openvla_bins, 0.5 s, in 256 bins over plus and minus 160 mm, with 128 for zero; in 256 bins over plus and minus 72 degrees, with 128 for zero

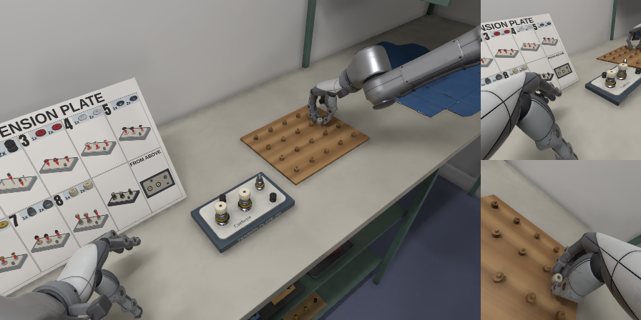R 240 -124 965, 4 73 68, -61 -52 60, 15, tips 16 36 134, 26 67 135, 7 67 135, -11 43 72. L -185 200 564, 41 46 79, 32 74 -60, 104, tips 9 10 133, 25 -112 135, 6 -113 135, -11 -113 131. Base. Camera 601, -4 -73 -68

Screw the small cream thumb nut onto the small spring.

128 128 128 128 128 128 0 128 133 126 127 125 127 128 126 127 128 128 126 128 128 128 128 128 128 255 128 128 128 128 128 128 128 128 128 128 128 128 128 128 128
